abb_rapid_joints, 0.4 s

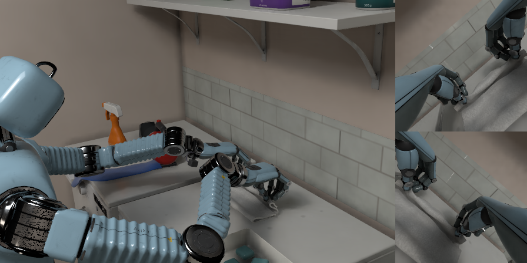R joints 68 32 -46 86 17 -64 54, 737 -11 56, 21 3 -98, 97 13 21, 0, tips 16 78 127, 25 94 128, 6 94 128, -11 90 122, -28 93 107. L joints 57 46 -34 91 28 -57 41, 735 155 56, 21 -3 -98, -97 12 -21, 0, tips 16 -81 126, 25 -97 127, 6 -97 128, -11 -91 122, -28 -94 106. Torso joints 305. Camera 22 -982 695, 43 84 -34, 88 -47 -6
T_ROB_R: MoveAbsJ [68.4,31.9,-46.0,85.5,17.4,-64.0,54.1], vmax, fine, tool0;
T_ROB_R: g_MoveTo 0.0;
T_ROB_R: Set_thumb [16.0,77.9,126.8];
T_ROB_R: Set_index [25.1,94.0,127.5];
T_ROB_R: Set_middle [6.1,94.0,127.8];
T_ROB_R: Set_ring [-11.1,89.7,122.4];
T_ROB_R: Set_little [-27.9,93.1,106.6];
T_ROB_L: MoveAbsJ [56.6,46.3,-33.6,91.4,28.0,-56.6,40.6], vmax, fine, tool0;
T_ROB_L: g_MoveTo 0.0;
T_ROB_L: Set_thumb [16.0,-80.8,125.9];
T_ROB_L: Set_index [24.9,-97.3,127.4];
T_ROB_L: Set_middle [6.0,-97.1,127.7];
T_ROB_L: Set_ring [-11.2,-91.5,122.2];
T_ROB_L: Set_little [-27.7,-94.2,106.4];
Set_torso [304.9];

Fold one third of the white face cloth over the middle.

T_ROB_R: MoveAbsJ [65.6,33.8,-46.9,91.9,13.2,-64.5,57.7], vmax, fine, tool0;
T_ROB_R: Set_thumb [16.8,85.6,124.3];
T_ROB_R: Set_index [24.6,89.7,126.8];
T_ROB_R: Set_middle [6.0,90.6,127.0];
T_ROB_R: Set_ring [-11.1,89.6,122.5];
T_ROB_R: Set_little [-27.8,93.0,106.5];
T_ROB_L: MoveAbsJ [52.1,47.9,-32.2,97.0,24.9,-55.1,42.8], vmax, fine, tool0;
T_ROB_L: Set_thumb [16.9,-86.4,124.2];
T_ROB_L: Set_index [24.2,-93.3,126.5];
T_ROB_L: Set_middle [5.9,-94.5,127.0];
T_ROB_L: Set_ring [-11.2,-91.4,122.3];
T_ROB_L: Set_little [-27.7,-94.0,106.4];
Set_torso [303.6];
